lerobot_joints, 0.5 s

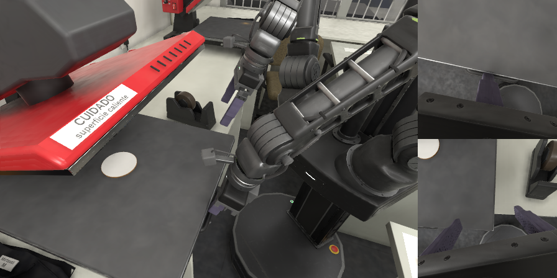R joints -17 -14 16 137 -38 62 78, 363 -162 223, 32 -19 -93, -50 -86 0, 110. L joints -49 26 -39 115 13 33 -43, 509 60 116, 23 -24 -94, -71 -70 0, 0. Torso joints 583. Camera 668 317 599, -35 -67 -66, -90 44 3
{"right_j1.pos": -16.7, "right_j2.pos": -14.2, "right_j3.pos": 15.5, "right_j4.pos": 136.8, "right_j5.pos": -37.6, "right_j6.pos": 61.8, "right_j7.pos": 78.3, "right_grip.pos": 100, "left_j1.pos": -49.1, "left_j2.pos": 25.6, "left_j3.pos": -39.3, "left_j4.pos": 115.0, "left_j5.pos": 12.6, "left_j6.pos": 33.4, "left_j7.pos": -43.3, "left_grip.pos": 0, "t1.pos": 582.9}

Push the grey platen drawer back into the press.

{"right_j1.pos": -16.6, "right_j2.pos": -14.2, "right_j3.pos": 15.5, "right_j4.pos": 136.8, "right_j5.pos": -37.6, "right_j6.pos": 61.7, "right_j7.pos": 78.3, "right_grip.pos": 100, "left_j1.pos": -48.5, "left_j2.pos": 33.0, "left_j3.pos": -37.4, "left_j4.pos": 106.2, "left_j5.pos": 17.3, "left_j6.pos": 35.4, "left_j7.pos": -43.3, "left_grip.pos": 1, "t1.pos": 583.3}
